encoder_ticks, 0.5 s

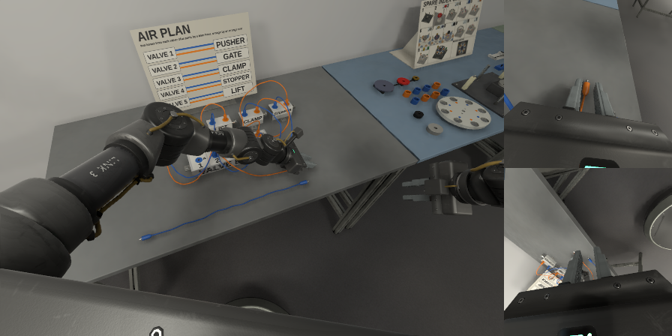R joints 63 71 -67 127 -63 -17 40, 471 -345 171, 41 28 -87, -89 -6 -45, 22. L joints 72 0 -123 56 2 4 -90, 643 -124 34, 34 -74 -58, -91 -42 0, 22. Torso joints 805. Base. Camera 123 9 672, 59 8 -81, 14 -99 0
2760,2857,1284,3490,1332,1849,2503,22,2868,2048,645,2690,2074,2089,1024,22,805,0,0,2048

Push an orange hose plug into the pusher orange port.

2759,2857,1284,3490,1333,1849,2503,22,2837,2025,643,2628,2083,2113,1015,22,805,0,0,2048
